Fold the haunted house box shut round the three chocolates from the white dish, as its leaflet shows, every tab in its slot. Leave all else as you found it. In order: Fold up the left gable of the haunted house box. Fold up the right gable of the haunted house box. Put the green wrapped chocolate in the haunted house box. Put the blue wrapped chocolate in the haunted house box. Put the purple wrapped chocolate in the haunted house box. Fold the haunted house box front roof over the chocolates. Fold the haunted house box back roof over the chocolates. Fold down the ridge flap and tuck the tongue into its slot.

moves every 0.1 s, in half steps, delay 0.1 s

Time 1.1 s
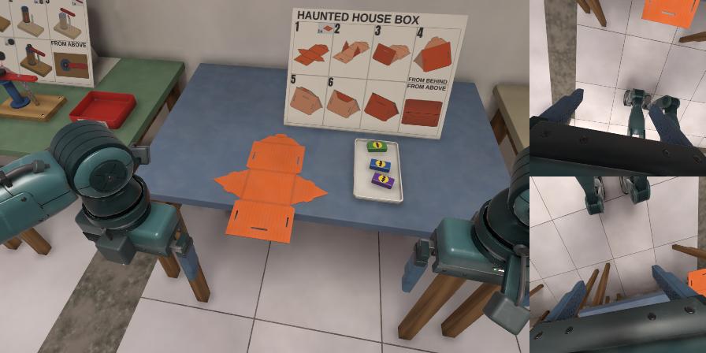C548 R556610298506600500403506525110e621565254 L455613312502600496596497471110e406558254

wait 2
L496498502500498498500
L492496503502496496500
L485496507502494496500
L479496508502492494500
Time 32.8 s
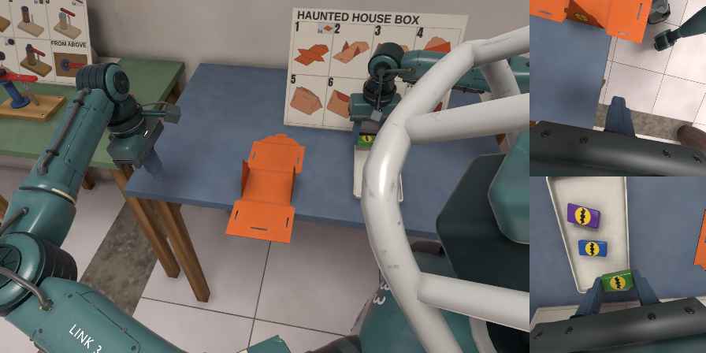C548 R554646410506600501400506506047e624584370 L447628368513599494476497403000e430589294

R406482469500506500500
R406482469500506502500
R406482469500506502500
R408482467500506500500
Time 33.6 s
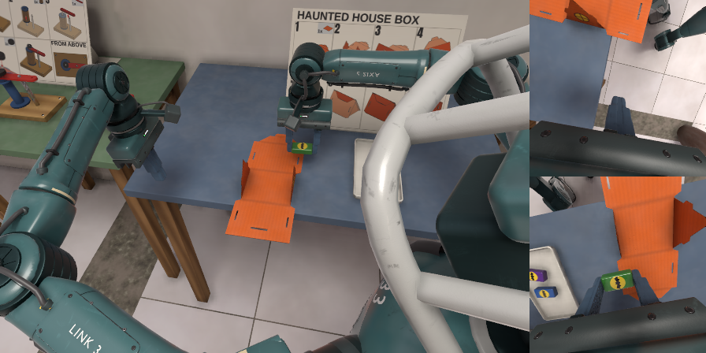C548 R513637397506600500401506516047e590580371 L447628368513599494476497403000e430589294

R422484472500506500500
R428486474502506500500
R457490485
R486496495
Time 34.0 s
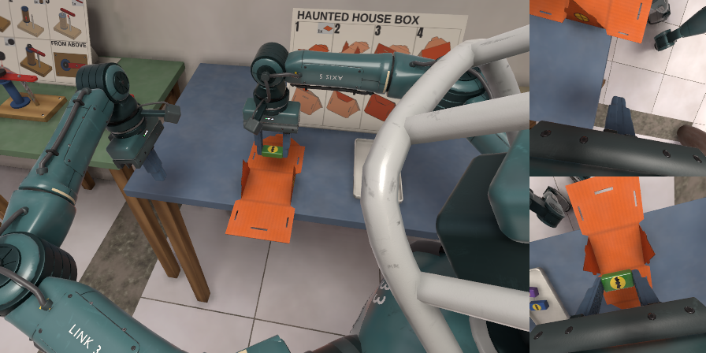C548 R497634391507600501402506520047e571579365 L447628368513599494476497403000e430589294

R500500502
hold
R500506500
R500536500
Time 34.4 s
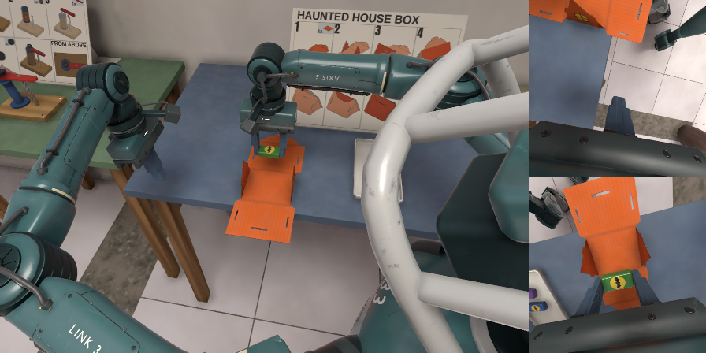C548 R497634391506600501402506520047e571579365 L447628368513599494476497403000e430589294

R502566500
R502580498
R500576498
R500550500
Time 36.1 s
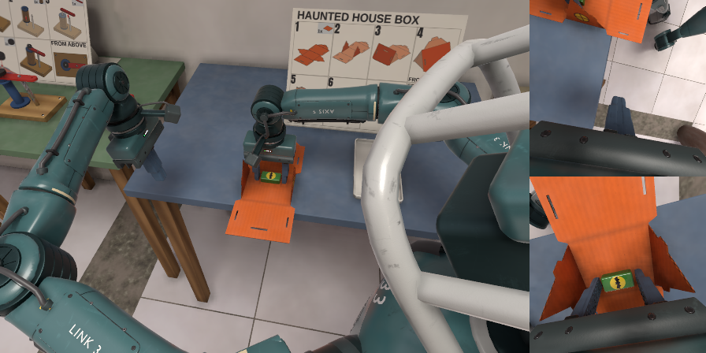C548 R497655391506600500402506520056e571591367 L447628368513599494476497403000e430589294

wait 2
R500496500
R500488500
R500476502
R498464502
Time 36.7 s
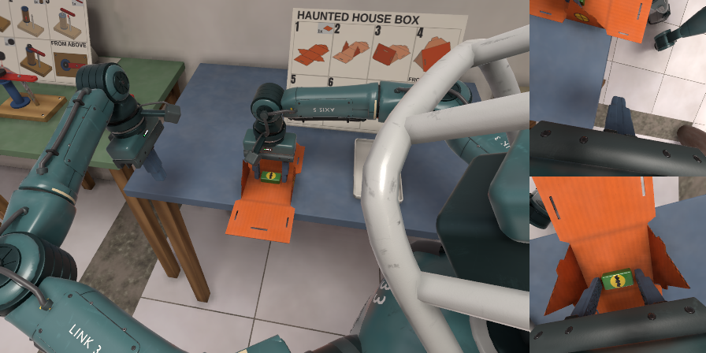C548 R497653391506600500402506520056e571589367 L447628368513599494476497403000e430589294

R505458512500508500500
R516462531500522500500
R526468546500534500500
R528470548500538500500
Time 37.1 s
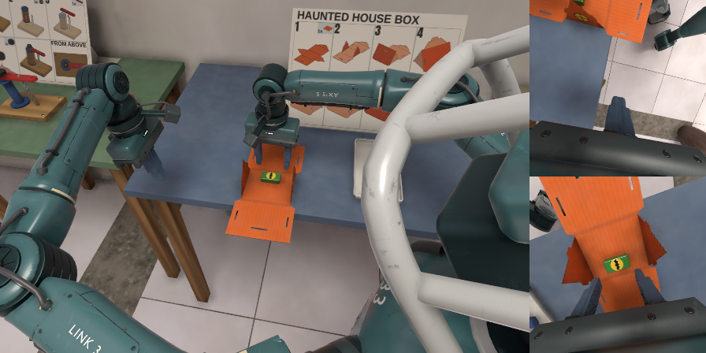C548 R500644397506600499406506535056e573585367 L447628368513599494476497403000e430589294

R533472543500538500500
R539476537500536500500
R546482532500536500500
R550486524500538500500
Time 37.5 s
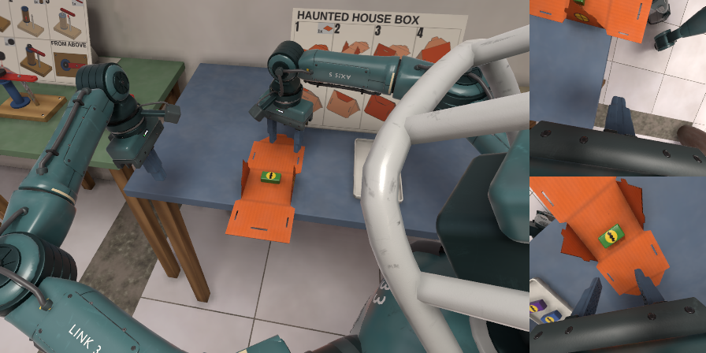C548 R509639406505600497418506557056e577583368 L447628368513599494476497403000e430589294

R555492518500538498500
R561496513500536498500
R565498509500536500500e565484509
R568500505500536500500
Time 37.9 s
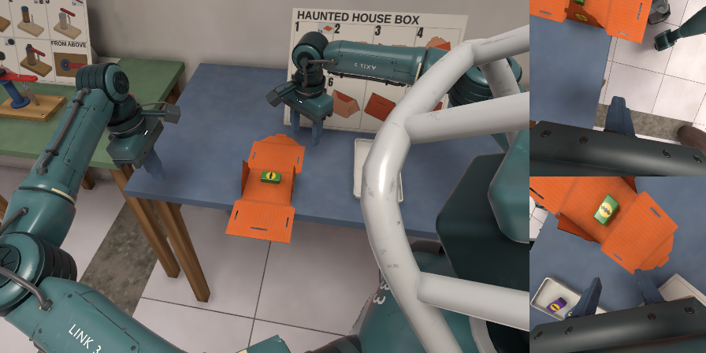C548 R523638410505600496438506578056e588581371 L447628368513599494476497403000e430589294

R566500503500536500500
R568498505500538500500
R568500505498538500500
R566502505498536500500
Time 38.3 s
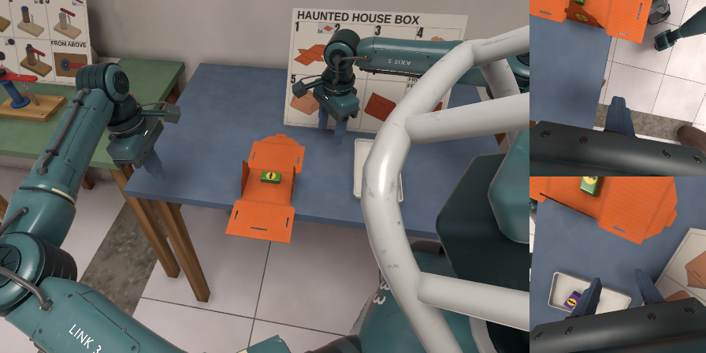C548 R539637411503600495463506593056e603579372 L447628368513599494476497403000e430589294

R562502503500536500500
R558504499500536498500
R557508492500536498500
R555512484500536500500
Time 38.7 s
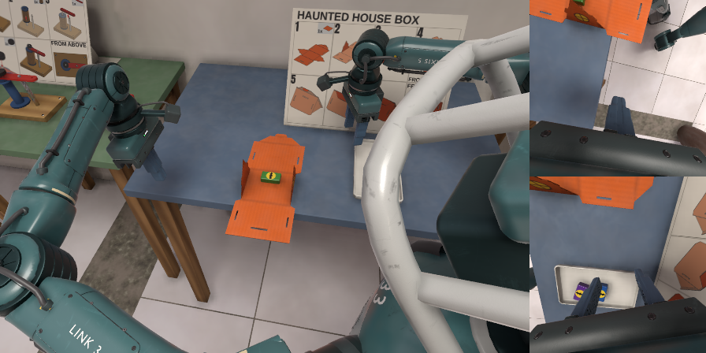C548 R554638410502600494490506599056e616578370 L447628368513599494476497403000e430589294

R552514476498538500500
R545520467498538500500
R539524459500536500500
R538526455500536500500e546500482
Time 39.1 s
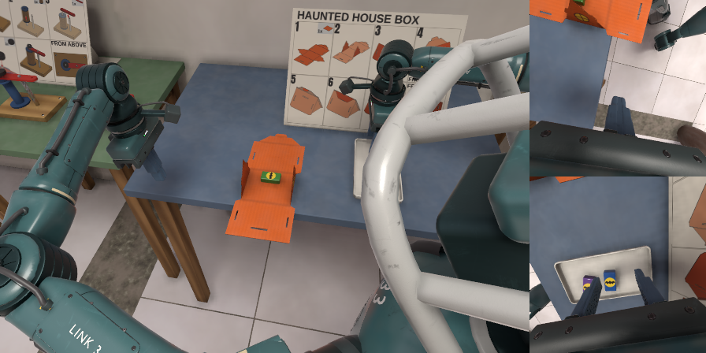C548 R566642404500600494519506598056e628579367 L447628368513599494476497403000e430589294

R529520464498528500500
R513508485498514500500
hold
R500500500
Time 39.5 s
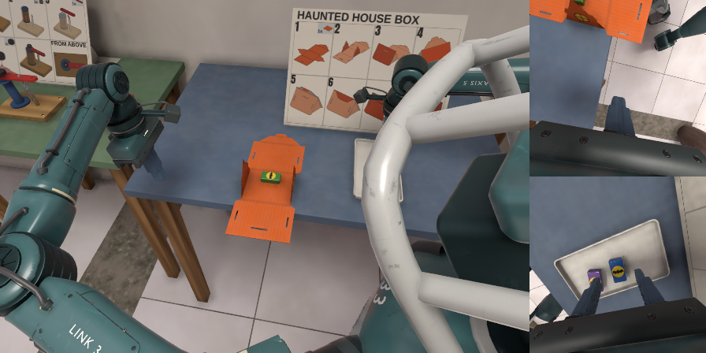C548 R571646397499600493535507593056e636580364 L447628368513599494476497403000e430589294

hold
R500502500500498500483
R500506500
R498510500502500498500
R498512500
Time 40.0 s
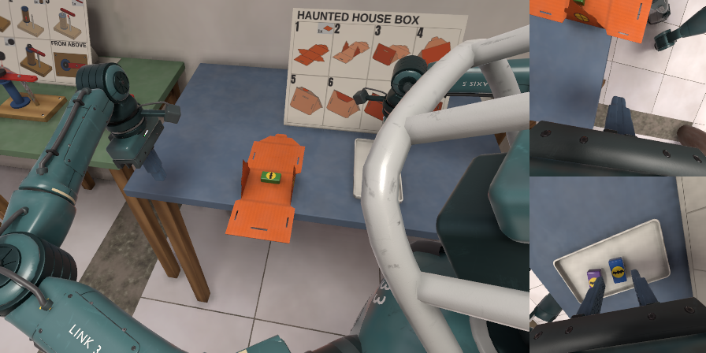C548 R571647397499600494535506594039e635580365 L447628368513599494476497403000e430589294

R500516500
R500524500
R500528500
R500522500500498500500
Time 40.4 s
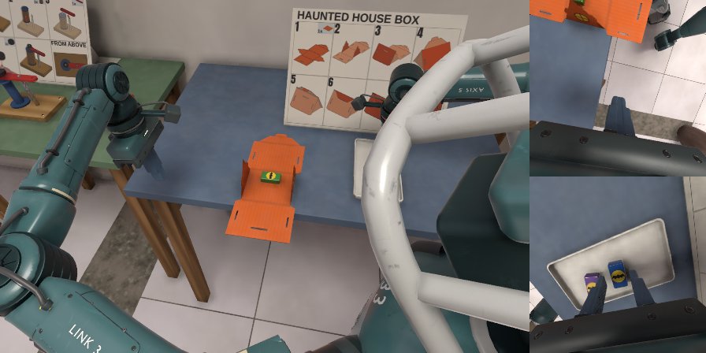C548 R571652397500600494535506594039e635582365 L447628368513599494476497403000e430589294

R500516500
R500514500
R500510500
hold
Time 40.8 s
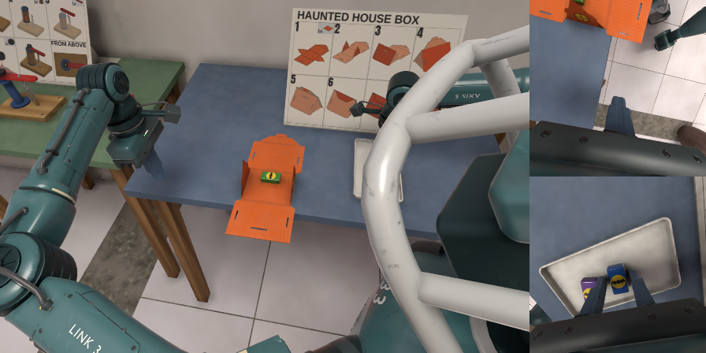C548 R571654397500600494534506594039e635583366 L447628368513599494476497403000e430589294

hold
hold
R500500502500500500479
hold
hold
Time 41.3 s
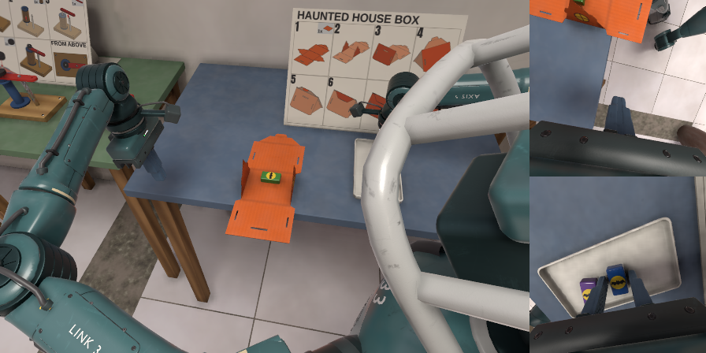C548 R571655397500600494534506594032e634583366 L447628368513599494476497403000e430589294

hold
hold
hold
R500500500500500500492
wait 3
R500498500
R500492500
R500478500
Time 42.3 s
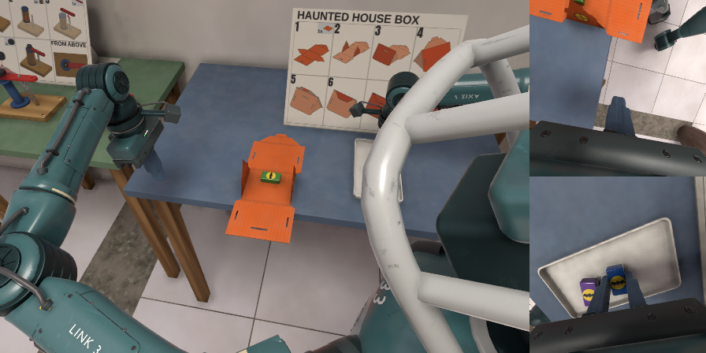C548 R571654397500600494534506594025e634583366 L447628368513599494476497403000e430589294

R500462498
R485446493
R461430487500496500500
R441420481500494500500e457458509
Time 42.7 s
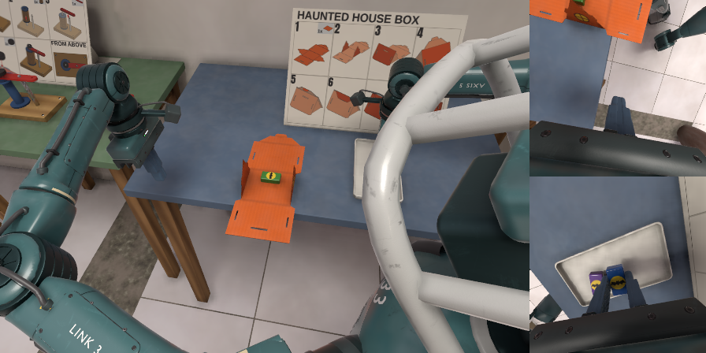C548 R567642396500600494533506594025e633579366 L447628368513599494476497403000e430589294

R435416479500494500500
R431424479500494500500
R424438476498494500500 L500500500
R412456475498494500500
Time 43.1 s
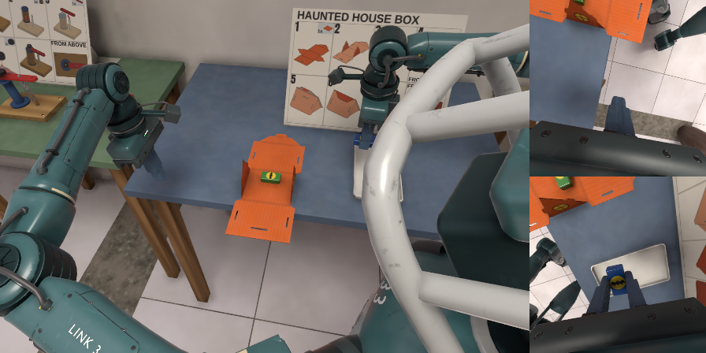C548 R553627392500600494529506596025e624572367 L447628368513599494476497403000e430589294

R402478472500494500500
R398496472502494500500e405488505
R400510472502494500500e408494499
R406522472500494502500
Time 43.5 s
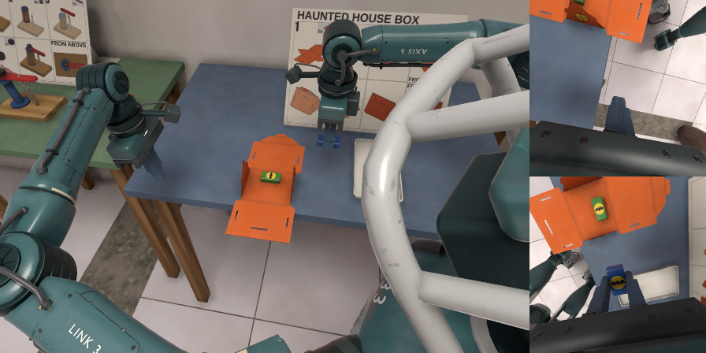C548 R531623386501600494524505597025e604568369 L447628368512599494476497403000e430589294

R416536475500496502500
R424542478500496502500
R427542478500494500500
R445532484
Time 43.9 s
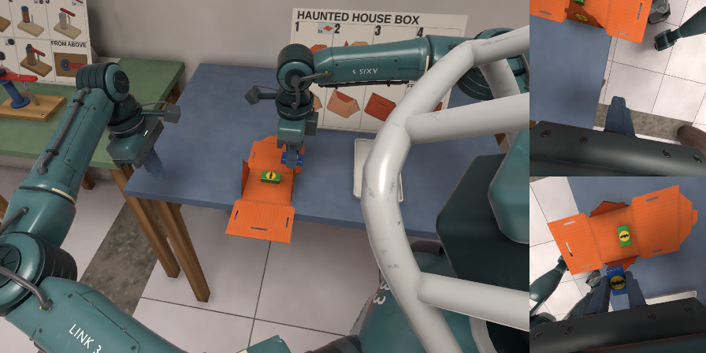C548 R513631381501600493521506598025e586571368 L447628368513599494476497403000e430589294

R475514492
hold
R502500500
hold
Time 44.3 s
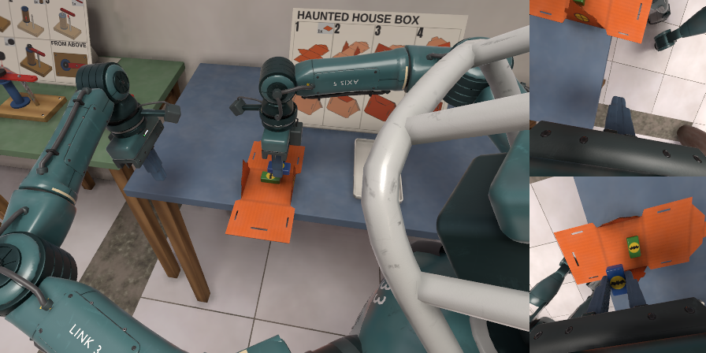C548 R508634379501600494520506598025e579574367 L447628368513599494476497403000e430589294

R502518500
R502552500
R500576500500500502500
R496580500
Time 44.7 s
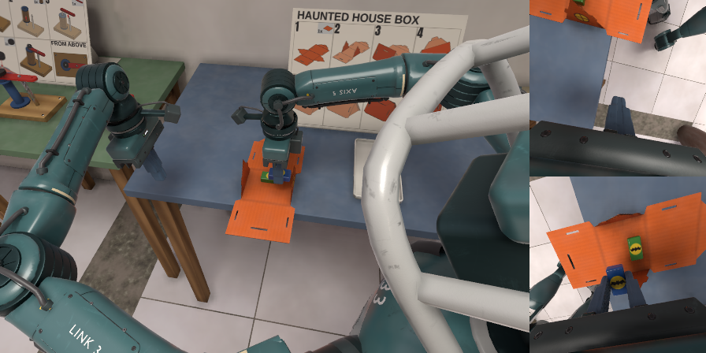C548 R508642379501600494520506598025e579576367 L447628368513599494476497403000e430589294

R498562500
R500534500
R500516502
R500512502
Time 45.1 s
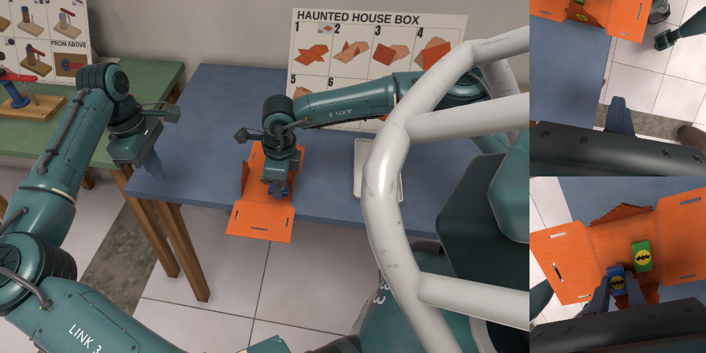C548 R507653379500600494520506598025e578583369 L447628368513599494476497403000e430589294

R500512500
R500512498
R498508498
hold
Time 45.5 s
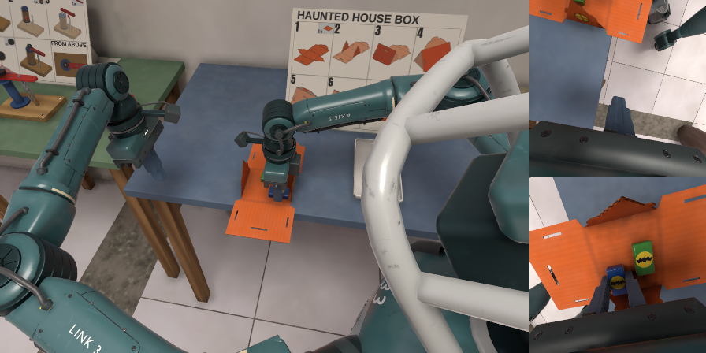C548 R507655379500600494520506598025e578584369 L447628368513599494476497403000e430589294

hold
R498504500500500500515
R500504500500500500509
hold
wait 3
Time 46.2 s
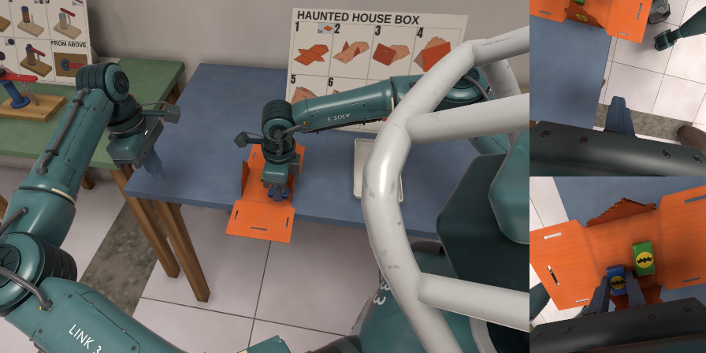C548 R507655379501600494520506598026e577585369 L447628368513599494476497403000e430589294

R498502500
hold
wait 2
R500498500
R500490500
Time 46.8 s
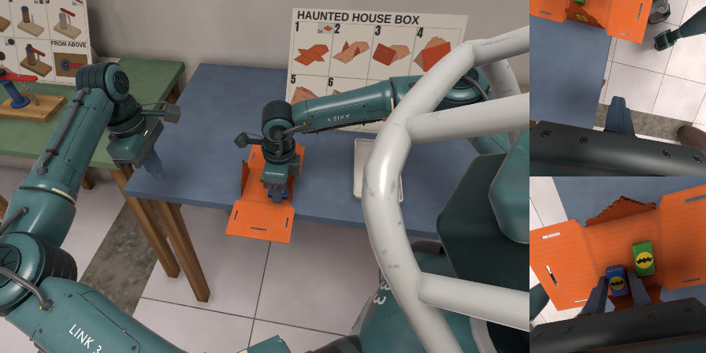C548 R507656379501600494520506598034e577585369 L447628368513599494476497403000e430589294

R500476502
R500464502
R505448512500502500500
R516428531500506500500e518460497
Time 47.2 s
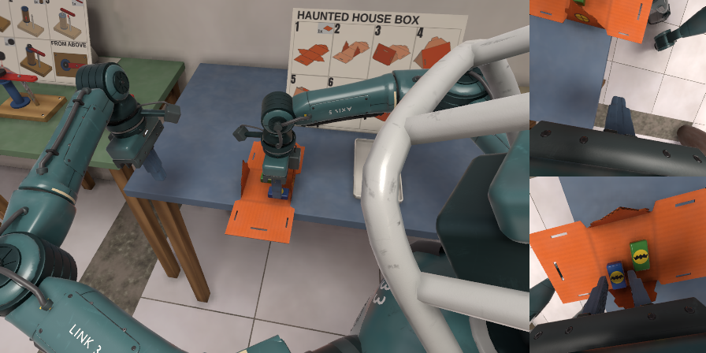C548 R507650379501600494520506598034e578582368 L447628368513599494476497403000e430589294

R525414544500508500500
R528414550500508500500
R540420549500510500500
R557430545500510500500
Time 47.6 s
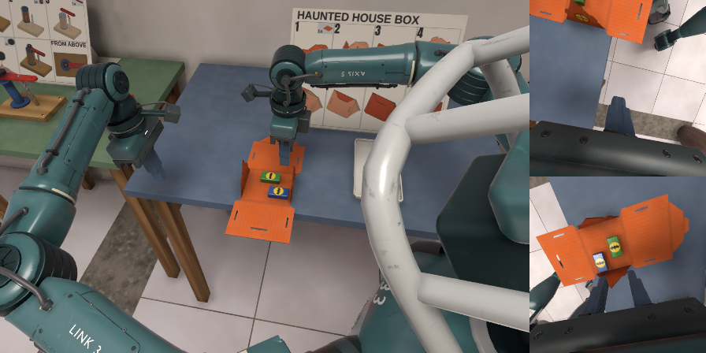C548 R513631389500600494526506596034e582574368 L447628368513599494476497403000e430589294

R575452536500510500500
R588478527500510500500
R597492520500510500500
R601498516498510498500
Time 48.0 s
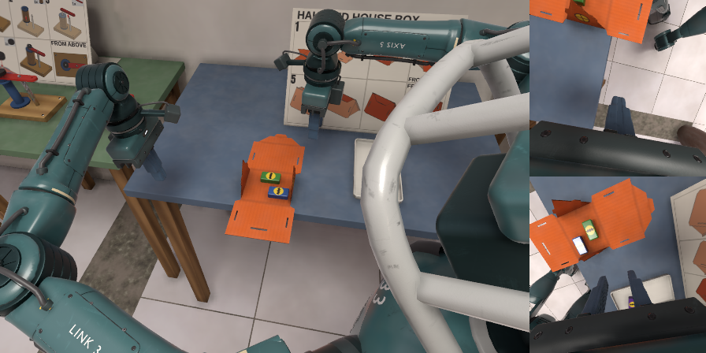C548 R534622397499600494534506594034e602569369 L447628368513599494476497403000e430589294

R601502512498510498500
R600510506500510500500e591500487
R591524495500510500500
R578542480500510500500
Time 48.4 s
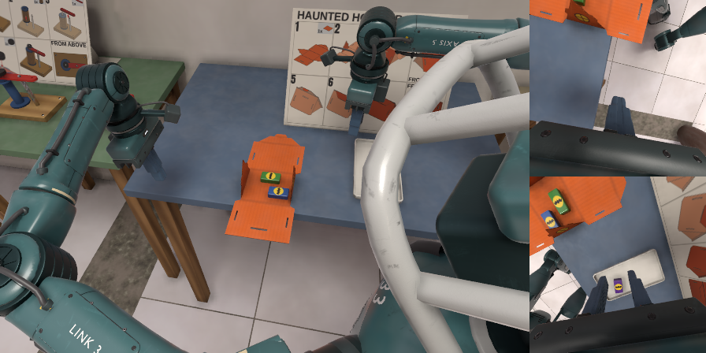C548 R556625397498600494541506591034e622570367 L447628368513599494476497403000e430589294

R561558467500508498500
R545566461498508498500
R535568461498508500500
R531570460500508500500
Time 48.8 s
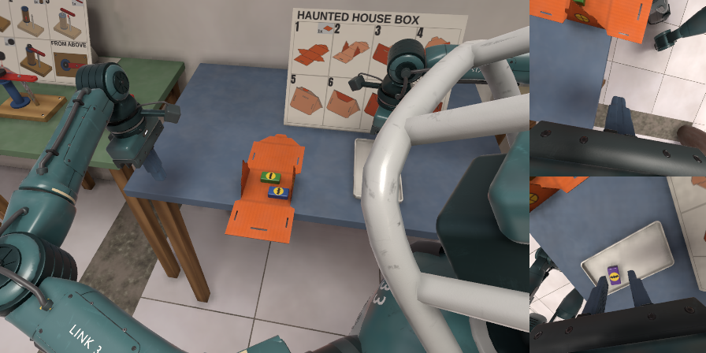C548 R567639389498600494547506588034e635576364 L447628368513599494476497403000e430589294

R524554470500506500500
R511526487
hold
hold
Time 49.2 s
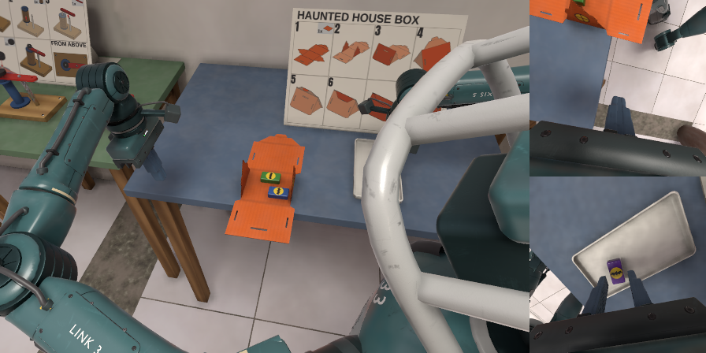C548 R570646385498600494549506587034e638579363 L447628368513599494476497403000e430589294

R500498500
hold
R500502498500500500505
R500520496
R500538494
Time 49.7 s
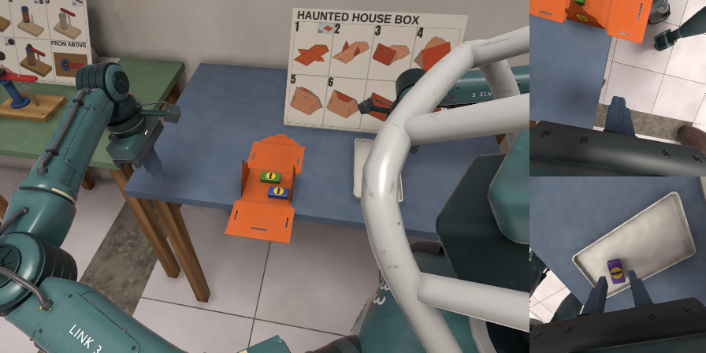C548 R570646385498600494549506587039e638579363 L447628368513599494476497403000e430589294

R500536496e496506504
R498522498
R498514500
R500516500
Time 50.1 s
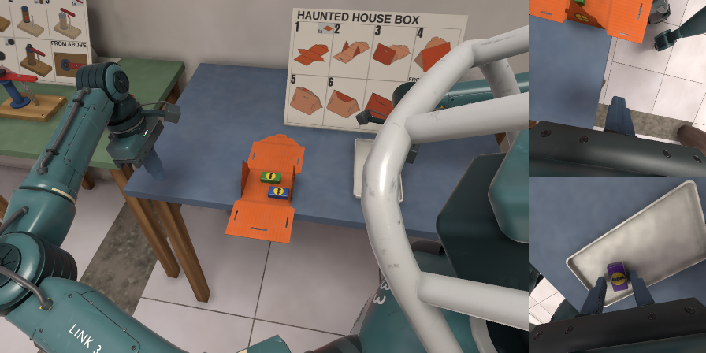C548 R570653384498600494549506587039e637581364 L447628368513599494476497403000e430589294

hold
hold
hold
hold
R500500500500500500479
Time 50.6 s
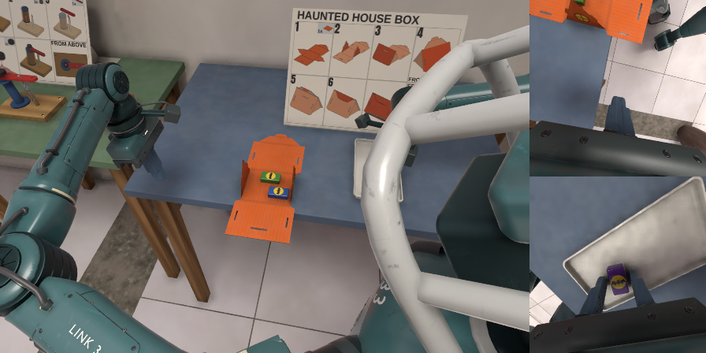C548 R570655384498600494549506587039e637582364 L447628368513599494476497403000e430589294

hold
hold
hold
hold
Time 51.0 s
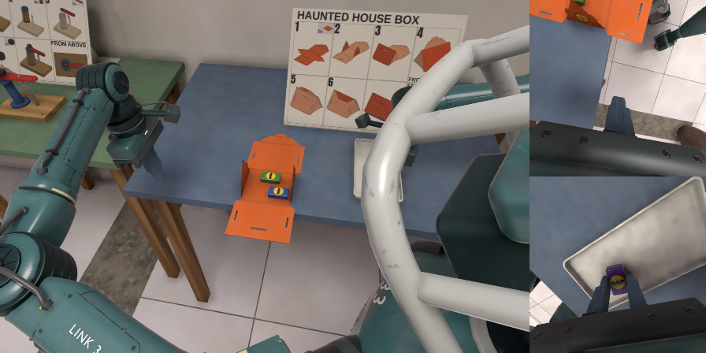C548 R570655384498600494549506587026e637582364 L447628368513599494476497403000e430589294

hold
R500500500500500500492
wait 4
R500496500
R500488500
R498470500
R494456500
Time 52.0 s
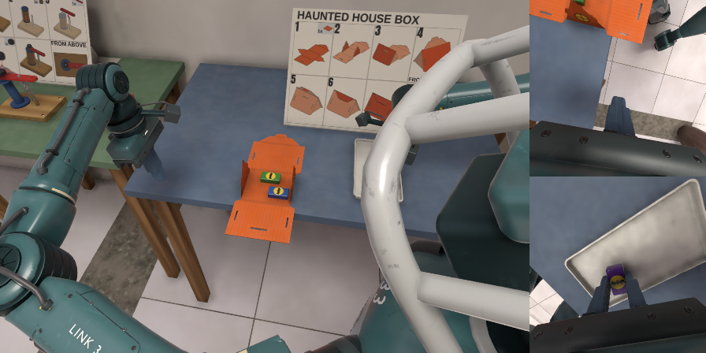C548 R570653384498600494549506587025e637581364 L447628368513599494476497403000e430589294

R468446499500496500500
R438440499500492500500
R424440496500490498500
R422442494500488500500
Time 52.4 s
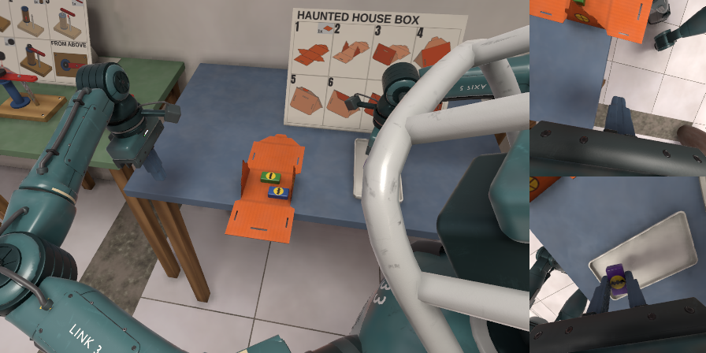C548 R558639384499600494545506589025e628575367 L447628368513599494476497403000e430589294

R420448494500488500500e425468512
R414456495500488500500e417470509
R408472495500490500500
R406488495500490502500
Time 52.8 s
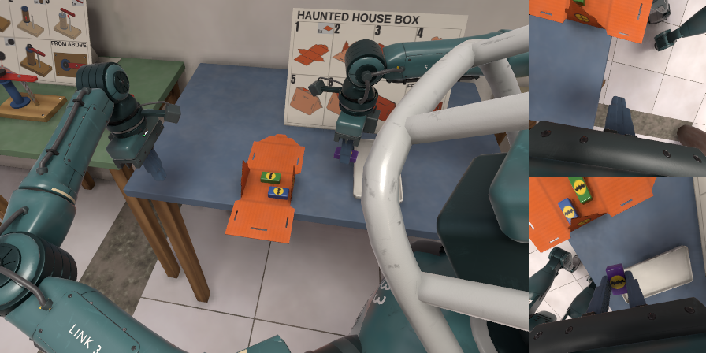C548 R542630383500600494538506592025e615570368 L447628368513599494476497403000e430589294

R406498495500488502500
R404502496500488500500
R408506495502490500500
R412510493502490502500
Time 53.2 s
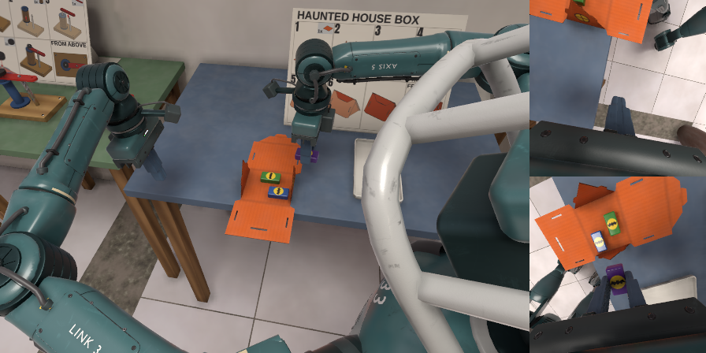C548 R520629382501600493530506595025e594570369 L447628368512599494476497403000e430589294

R418512496502490502500
R424518498500492500500
R424520500500492500500
R426520498502492502500
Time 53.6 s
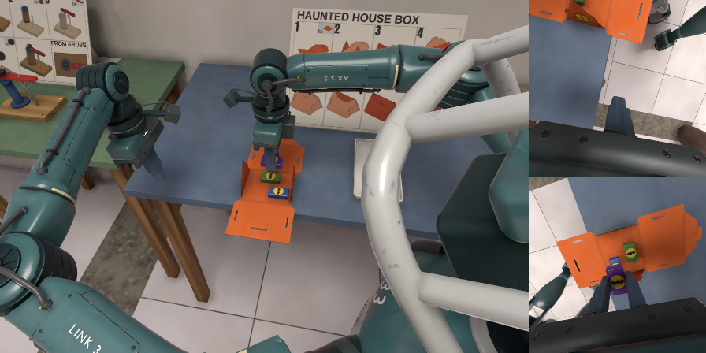C548 R502632381501600493523507597025e575574366 L447628368512599494476497403000e430589294

R454512498502494502500
hold
hold
hold
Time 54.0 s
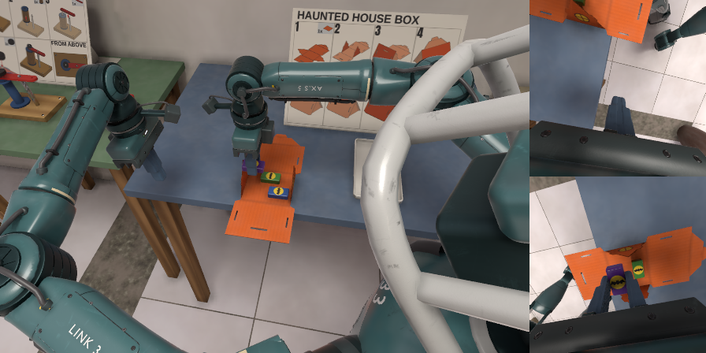C548 R494634381500600494519506598025e564578361 L447628368513599494476497403000e430589294

R500534500
R500566500
R500578500
R500572502
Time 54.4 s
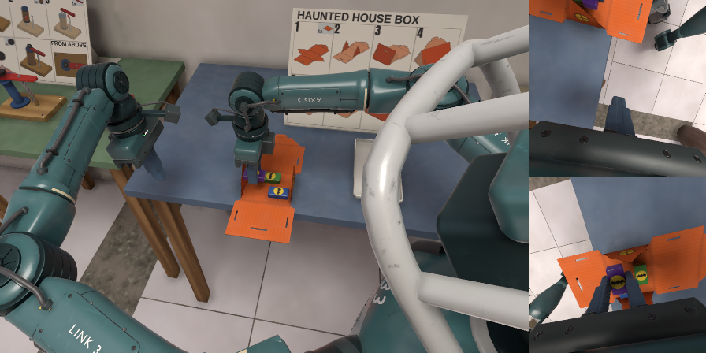C548 R494644381500600494519506598025e564581362 L447628368513599494476497403000e430589294

R500548500
R502522500
R502512502
R500510502
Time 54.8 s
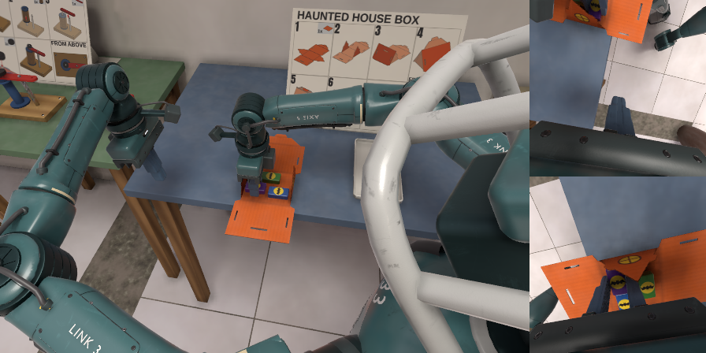C548 R494653381500600494519506598025e564587363 L447628368513599494476497403000e430589294

R498510500
R498512500
hold
hold
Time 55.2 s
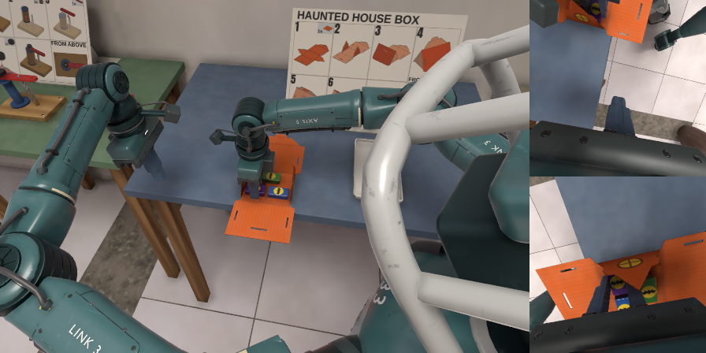C548 R494655381500600494519506598025e563588363 L447628368513599494476497403000e430589294

hold
R500500500500502500514
R500500500500502500509
R500500500500500500500
hold
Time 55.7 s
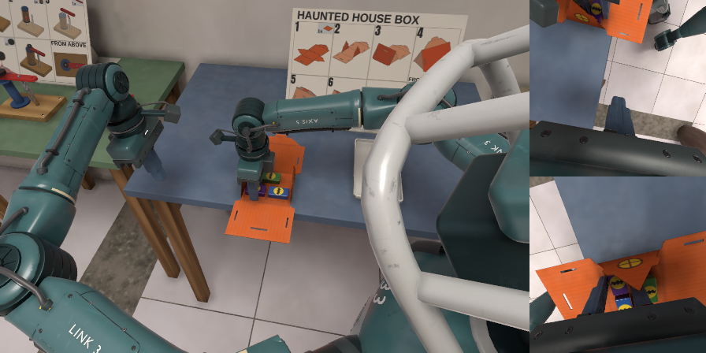C548 R494655381500600494520506598034e563588363 L447628368513599494476497403000e430589294

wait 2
R500496502
R502488502
R500474500
R500456500
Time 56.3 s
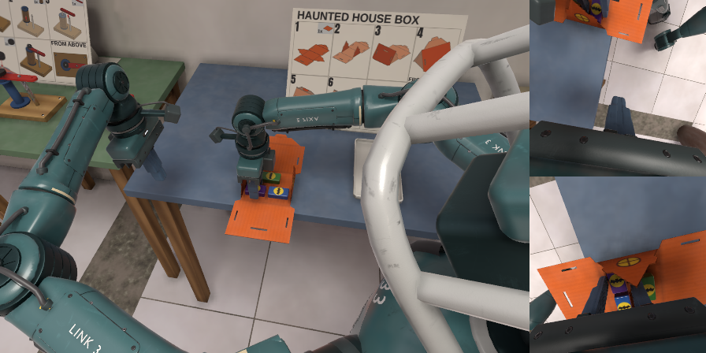C548 R494653382500600494520506598034e564588363 L447628368513599494476497403000e430589294

R500444500
R502440500e502464496
R502440500e502462494
R500440500
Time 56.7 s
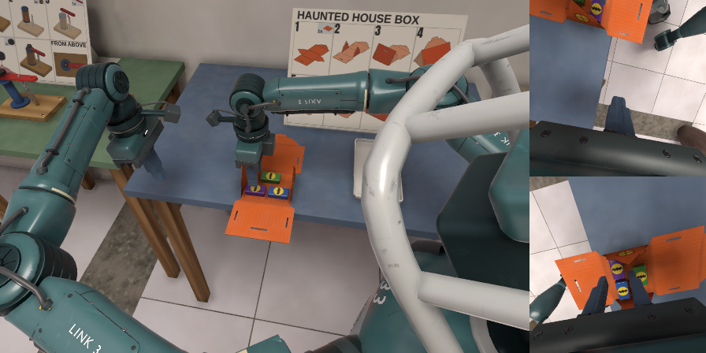C548 R494641382500600494520506598034e564582362 L447628368513599494476497403000e430589294

R500454500
R500478500
R500496500
hold
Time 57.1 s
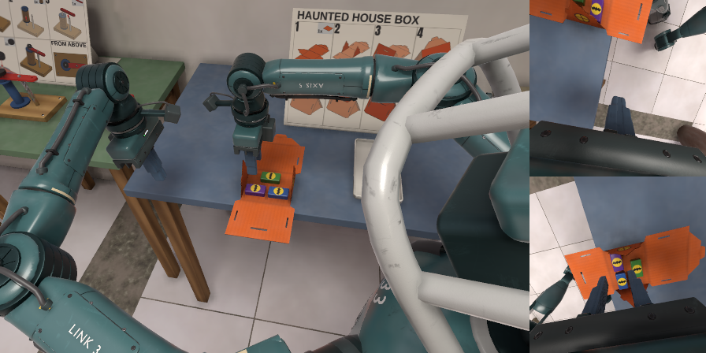C548 R494633382500600494520506598034e564576361 L447628368513599494476497403000e430589294

hold
R515510513503500512466 L539518485500500502500e493502487
R530520526506500527500 L579534468500500506500
R538522529506500531500 L593538463499500508500
R536520527506500531500 L591538463499500508500
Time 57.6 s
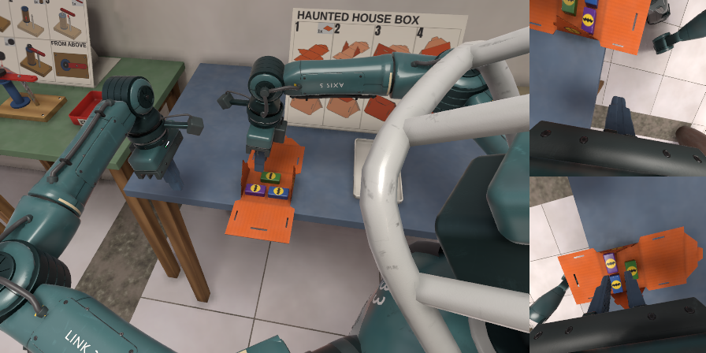C548 R500637386485599497519506598015e579577368 L461634363509599494476496403000e428590291

R536520527506500531500 L589538461499500508500
R538520529506500531500 L591536461499500508500
R536520527506500531500 L589538461499500508500
R534522525504500528500 L585538461500500506500e514508525
